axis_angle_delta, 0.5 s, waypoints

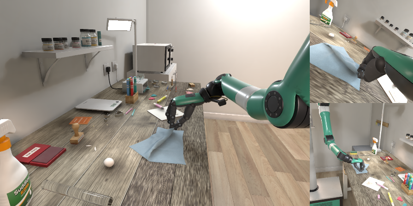R 402 -461 37, 34 3 -94, 94 8 34, 0, tips 22 47 154, 30 64 155, 6 60 154. Camera 337 301 401, 18 -93 -33, -98 -19 1

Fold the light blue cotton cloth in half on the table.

position: 0.1 0.0 0.0; gripper: 2.6; thumb: 0.0 -1.2 -0.1; index: 0.0 1.7 -0.1; middle: 0.0 2.1 0.0
